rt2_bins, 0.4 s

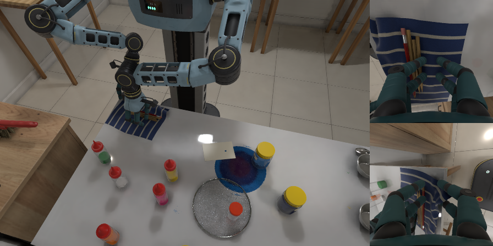R 307 -138 29, 53 -10 -84, -85 0 -53, 22, tips 19 -19 131, 19 19 131, -19 19 131, -19 -19 131. L 398 -42 20, 7 0 -100, 99 -8 7, 18, tips 19 17 131, 19 -17 131, -19 -17 131, -19 17 131. Base. Camera 867 312 735, -56 -20 -80, -29 96 -4

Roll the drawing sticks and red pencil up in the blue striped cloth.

0 128 128 128 128 128 128 205 128 128 128 128 128 128 128 128 128 128 128 128 126 128 128 128 128 128 214 128 128 128 128 128 128 128 128 128 128 128 128 128 128 128
